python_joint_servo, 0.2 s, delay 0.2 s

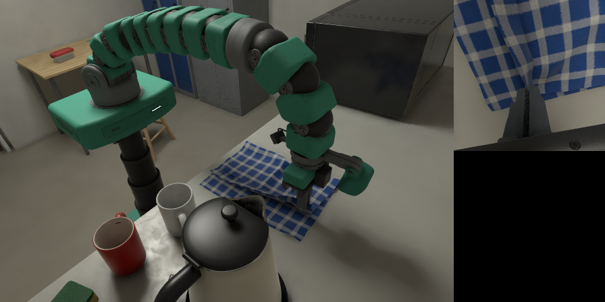R joints -18 26 11 4 -5 29 -6, 764 16 944, -1 0 -100, -4 100 0, 3. Torso joints 396. Camera 974 -391 1438, -58 54 -61, 73 68 -10
arm.servo_j([-0.308, 0.450, 0.195, 0.065, -0.084, 0.508, -0.106])
arm.gripper.move(0.003)
torso.move(0.396)

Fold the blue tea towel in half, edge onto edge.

arm.servo_j([-0.286, 0.470, 0.193, 0.053, -0.071, 0.496, -0.152])
arm.gripper.move(0.005)
